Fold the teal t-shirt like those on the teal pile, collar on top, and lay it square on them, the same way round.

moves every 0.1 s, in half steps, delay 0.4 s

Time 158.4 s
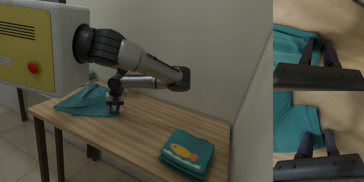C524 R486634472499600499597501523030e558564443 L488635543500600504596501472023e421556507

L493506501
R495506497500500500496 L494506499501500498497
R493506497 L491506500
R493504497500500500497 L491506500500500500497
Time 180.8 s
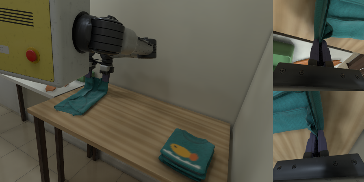C524 R464612535500600496528503596004e521542485 L432613545498600493472493404004e362534526

R489470459503500499500 L490472462504500500500
R489472459503500499500 L491470460504500500500
R491472460504500500500 L490470457505500498500
R489472459505500498500e511476496 L487472458e480476499
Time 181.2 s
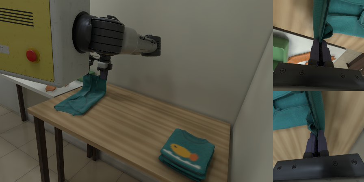C524 R462605528500600499528501596004e525538483 L429606537499600496472496404004e356529526

R487472458 L487474458504500500500
R487474458503500499500 L489476459504500500500
R487484458503500499500 L487484458505500498500
R488492456504500497500 L487492458
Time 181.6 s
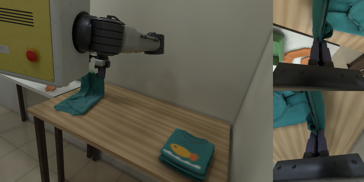C524 R460599519501600502528497596004e529535482 L427600529500600500472500404004e351525526

R488506456503500499500 L487508458504500500500
R490518457504500500500 L489518459505500498500
R490528457 L488526456505500498500
R488530456503500499500 L488528456505500498500
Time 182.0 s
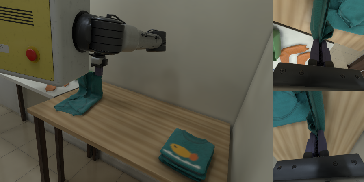C524 R457594510502600505528495596004e530531481 L424595520501600504472504404004e347521525

R487532458504500497500 L489532459e504520500
R489532459505500498500 L489532459505500498500
R488532461 L488532461
R488532461503500499500e489520504 L488532461505500498500
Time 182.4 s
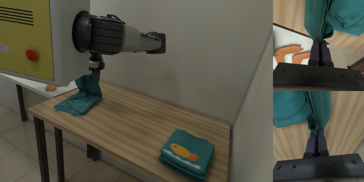C524 R454598501503600508528492596004e530534481 L422599511502600507472507404004e346524525

R488532461505500498500 L490532462
R490532462 L490532462505500498500
R490530462503500499500 L490530462
R491530464503500499500 L490530462504500500500e510528498
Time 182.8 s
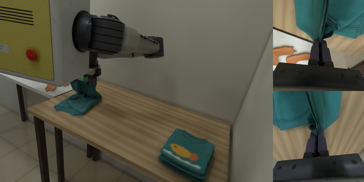C524 R451605493504599510528489595004e529539481 L419606503503599510472510405004e346528525

R490530466503500499500 L490530466504500500500
R491528469503500499500 L492530467505500498500
R492528467503500499500 L492528467
R492526467504500500500 L491526469503500499500
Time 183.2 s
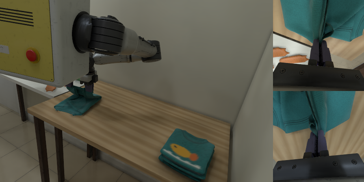C524 R449611485505599513528486595004e526544481 L417613495504599513472514405004e347536524

R491526469 L492524471504500500500
R492524471503500499500 L492524471504500500500
R493522474 L492522471504500497500
R494522475503500499500 L493522474504500497500
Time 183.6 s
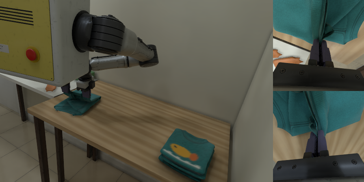C524 R447617478505599515528484595004e523550481 L415619488505599516472516405004e349542523

R493520477503500499500 L492520476e511524496
R493518477 L493518479503500499500
R496512485 L495510487
L498502495502500501500
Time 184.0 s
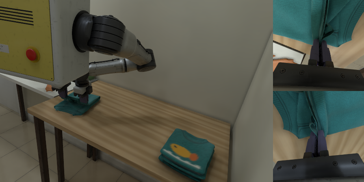C524 R445622472506598517528482594004e520556480 L413623482506598518473519406004e350549521

hold
hold
hold
hold
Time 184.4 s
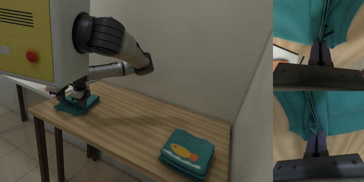C524 R444626468506598518528481594004e518561479 L412626478506598520473521406004e351553521

R498502495503500499500 L498504495
R497506488e488504501 L494506488503500499500
R495508482504500500500 L492506485
R496508485504500500500 L493506488504500497500
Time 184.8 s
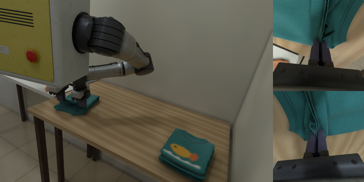C524 R444626468506598518528481594004e518561479 L412626478506598520473521406004e352553521

R497508488504498497500 L495508491
R498506490504500497500 L495506491504500500500
R497506492 L495504491504500500500
R499504493504500500500 L497504492
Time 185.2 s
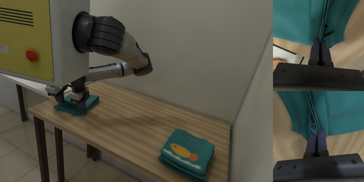C524 R444627466506598521528478594004e516562479 L411627476506598521473522406004e352555520

R500504496 L497506496503498499500
R499504497503500499508 L498506499503500499514
R500504500 L500504500503500499508
R500502500500500500518 L500502500503500499518e490512493
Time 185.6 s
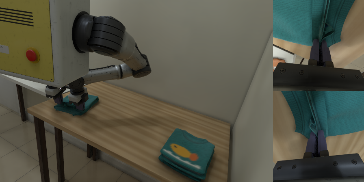C524 R443628464507597523527476593004e515564479 L410629474507597523473524407004e352558519

R500502500 L500502500500500500500
R499502497497500501528 L498500499497500501514
R497502496 L499500497497500501500
R499500497497500501522 L499500497497500501516
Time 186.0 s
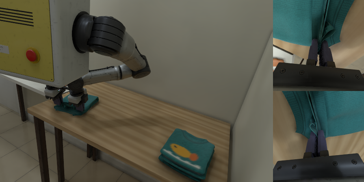C524 R443629464508597525527474593004e514565479 L410630474508597525473526407013e352559518

R498500495 L501502494497500501500
R499500493497500501514 L499500493497500501512
R497500492497500501500 L499500493496500500500
R497500492497500501500 L497500492
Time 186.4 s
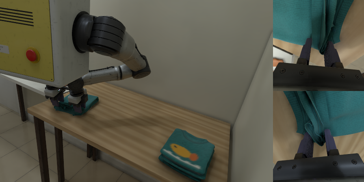C524 R443629463507597524527475593034e514565478 L409630474507597524473525407036e350560517

R496500489497500501500 L497500492497500501500
R497500488496500500500 L496500489497500501500
R497500488 L497500488497500501500
R496500489497500501500 L496500489497500501500
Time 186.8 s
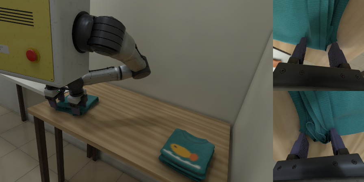C524 R442629462507597522527477594052e514566478 L409630472507598521473522406053e350560517

L499500493497500501500
hold
hold
hold
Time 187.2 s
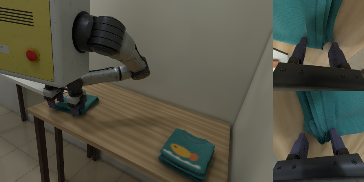C524 R442629459506598520527479594052e513567478 L408630470506598519473520406053e350561517

hold
R500504500500500500504 L498506499500500500504
R500506500 L498510499
R500508500498500499500 L498510499500502500500
R500508500 L500508500
L500506500
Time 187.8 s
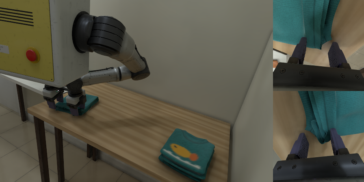C524 R441629459506598519527480594052e513567477 L408630470506598519473519406053e350561517

hold
hold
hold
hold
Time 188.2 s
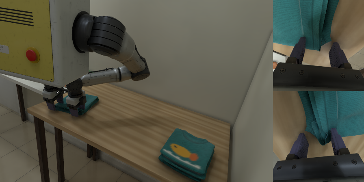C524 R441631459506598518527481594056e513568477 L408632469506598519472519406057e350562516

hold
R500502500
R500504500 L500504500
R500506500 L499506502
R502506501 L500506500
R501506503 L502506501
R501506503 L502506501
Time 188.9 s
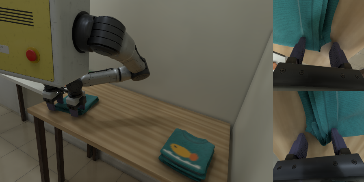C524 R441631459506598518527481594056e513568477 L408632469506598519472519406057e350563516

R499506502 L501506503
R500506500 L499506502
R500506500 L499506502
R502506501
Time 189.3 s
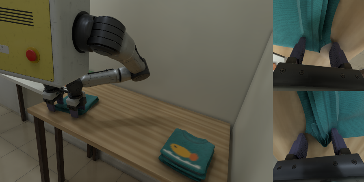C524 R442632459506598518527481594056e513568477 L408633469506598519472519406057e350563516

R502506501500500500494 L499506502500500500494
hold
hold
hold
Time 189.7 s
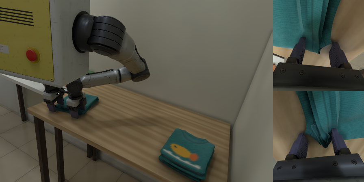C524 R442633459506598518527481594056e513569476 L408634470506598518472519406057e350563516

hold
hold
R502504505501500498496 L500504504503500499495
R503504508 L501504507
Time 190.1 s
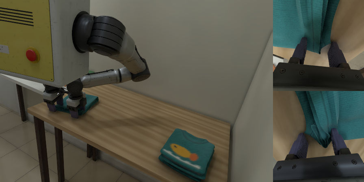C524 R442633459506598518527481594056e514569476 L408634469506598517472518406051e350563516

R503504508503500499494 L502504510503500499495
R504504511 L503504512
R502502510500500500496 L503502512503500499494
R504502511 L503502512
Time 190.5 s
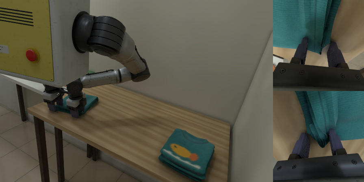C524 R441633459506598517527482595047e514569476 L408634469506598517472518406046e350563516

R503504508500500500495 L503502508502500501496
R502504505 L502504505
R503504504500502500495 L500504504500500500495
R504504506 L501504507
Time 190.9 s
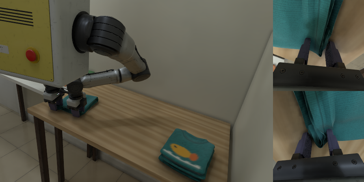C524 R442633460506598518527481595037e514568476 L408634470506598518472519406036e349563516

R502504505500500500494 L500504504500500500495
R504504506 L502504505
R503506504498500499495 L501504503499500502495
R503504504 L500504504
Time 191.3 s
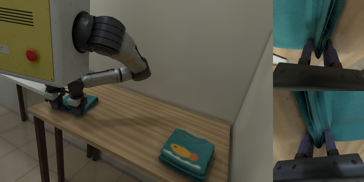C524 R442633461505598518527481594028e515568476 L409634472506598519472520406028e349562516

R503506504498500499494 L500506504498500499495
R505506504 L500506504
R503506504500500500495 L500506504499500502495
R505504504 L502504505
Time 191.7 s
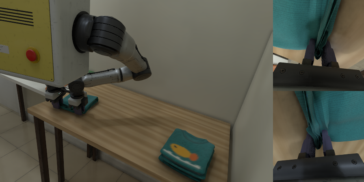C524 R442633463505598518527481594019e515567477 L409634473506598519472520406018e349562517

R505506504498502499495 L500506504499500502495
R504506506 L500506504
R504506506 L500506504
R505504504 L500506504
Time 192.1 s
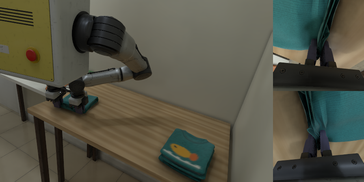C524 R443633464505598519527481594011e516567477 L410634474507598519472520406012e349561517

R505504504 L499506506
L500506504
R503506504501500498500 L499504502
hold
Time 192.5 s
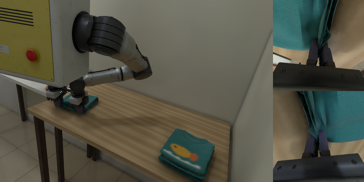C524 R443633465505598518527481594008e516566477 L410634475507598518472520406008e349560517

L499506502
R502504501
hold
hold
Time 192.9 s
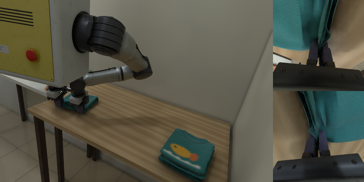C524 R443633465505598518527481594008e516566477 L410633475506598518472519406008e349560517

R504498502498500499500 L498496504
R504488502 L498488504
R503480504498500499500 L500482504499498502500
R502476505 L500476504
R502474505497500501500 L500472504
R503472508 L501470507497500501500
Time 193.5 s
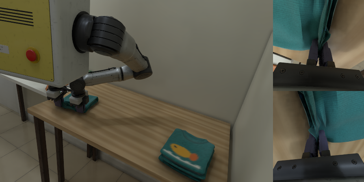C524 R443632465505598518527481594008e516566477 L410633475506598518472519406008e349559517

R503470508498500499500 L503468508
R502468510498502499500 L502466510
R504466511497502501500 L504466511499500502500
R506464512496500500500 L504466511497500501500
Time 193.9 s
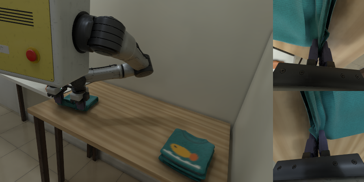C524 R444627466505598517527482595007e518563478 L410628476505598518472519406008e348557518

R505462513496500500500 L506464514497500501500e501464512
R503460517497500501500 L505462518495500502500
R506460520496500503500 L506460520495500502500
R509460522495500502500 L507460521495500502500
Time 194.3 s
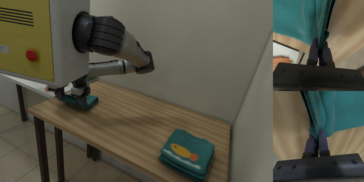C524 R444621468505599515528484595007e519558479 L410621478505599516472517405008e348552520

R510460525495500502500e517460506 L511460523
R509458527496500500500 L511460528496500500500
R510458529496500500500 L510460529495500502500
R510460529495500502500 L510458529495500502500
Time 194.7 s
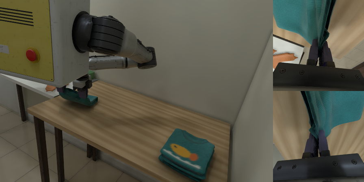C524 R445612471504599513528487595007e522552481 L412613482504599513472514405008e347544522

R513462533495500502500 L513460533495500502500
R517462535 L516462536
R517464537497500501500 L515462538497500501500
R516464536496500500500 L516464536496500500500
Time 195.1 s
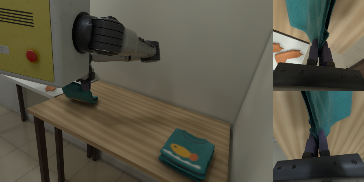C524 R447604477503600509528491596007e525544482 L414605487503599510472510405008e346536524

R516466536495500502500 L517464535496500500500e499464502
R515464534 L516464532497500501500
R515466529497500501500 L515464529497500501500
R513464524 L513466524
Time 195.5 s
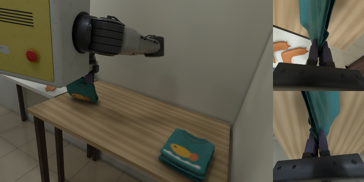C524 R451595484502600506528494596007e530537481 L417596494502600507472507404008e345528524

R513466520497500501500 L513466520497500501500
R514466518497500501500 L514466518497500501500
R515468516 L515468516
R514468513498500499500 L514468513497500501500
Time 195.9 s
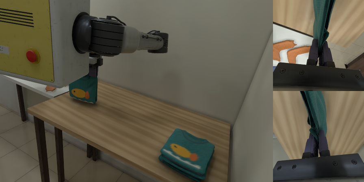C524 R454588491501600503528497596007e533532479 L420589501501600505472505404008e345521524

R512470512 L512470512
R513472511 L513472511
R512474508497500501500e510478494 L512474508
R512474508 L511474505497500501500
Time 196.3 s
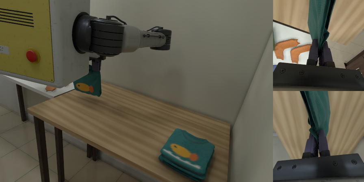C524 R457581495501600502528498596007e535527478 L423582505501600503472503404008e346517525

R510476507 L511476505
R509482504 L509482504
R504488500 L505488503
hold
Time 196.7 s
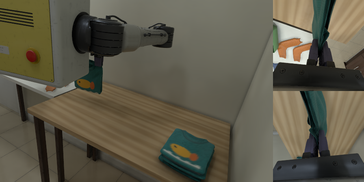C524 R459575497501600500528499596007e537523477 L426576507500600502472502404008e347514525

hold
hold
hold
hold
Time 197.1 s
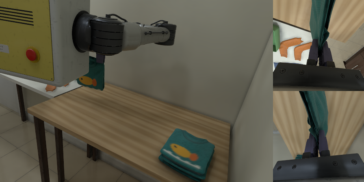C524 R461571498501600500528500596007e539520476 L428572508500600501472501404008e349511525

hold
B500500499
B500500495
B500500486
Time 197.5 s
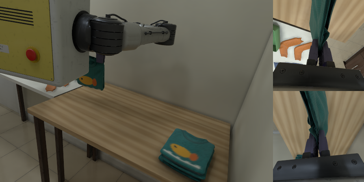C524 R461571497501600500528500596007e538520476 L428572508500600501472501404008e349511525

B500500474
B500500463
B500500454
B500500445
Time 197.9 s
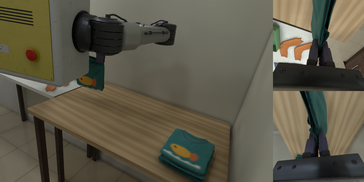C524 R461571497501600500528500596007e539520475 L428572508500600501471501404008e349511525

B500500437
B500500430
B500500425
B500500421
